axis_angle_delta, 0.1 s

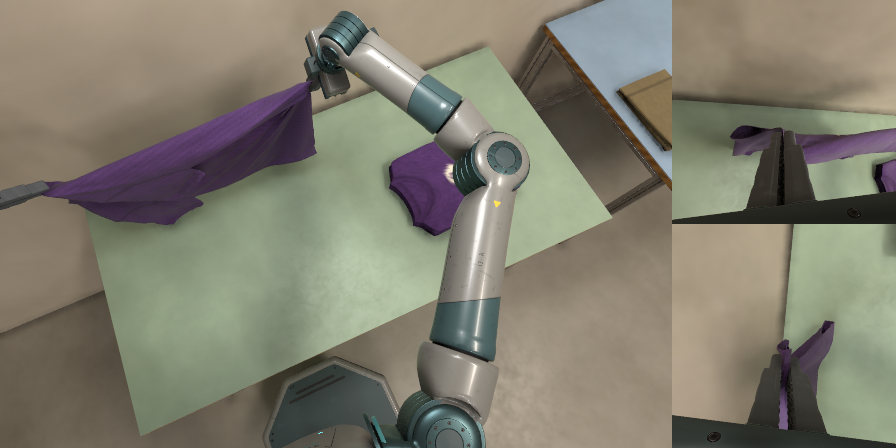R 823 -345 444, 44 12 -89, -90 6 -44, 8. L 827 309 445, 47 -51 -72, 0 -81 58, 3. Base. Camera 214 -159 1234, 31 -11 -94, -41 -91 -3

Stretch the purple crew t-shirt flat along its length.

right position: -3.3 0.0 -3.1; rotation: 0.02 0.98 0.21 2.3; gripper: 0.8
left position: -3.3 0.0 -3.0; rotation: -0.16 0.80 -0.58 2.6; gripper: 0.0
base: 0.0 0.0 0.0
